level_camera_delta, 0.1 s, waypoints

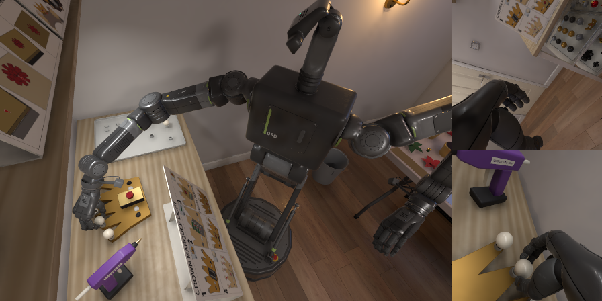R -430 833 359, 0 100 0, -29 1 -96, 27, tips 16 25 124, 24 68 125, 6 68 125, -10 40 63, -21 40 57. L 566 734 258, 4 89 -45, 94 11 32, 60, tips 15 -9 124, 21 -84 125, 4 -84 125, -12 -85 122, -27 -84 111. Base. Camera 896, 4 75 66, 100 -5 0

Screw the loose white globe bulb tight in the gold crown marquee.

R500499500500520500485t501517495i499493498m500493498r500500498l500500500 L500500500t500500500i500500500m500500500r500498500l499497498 B500500500
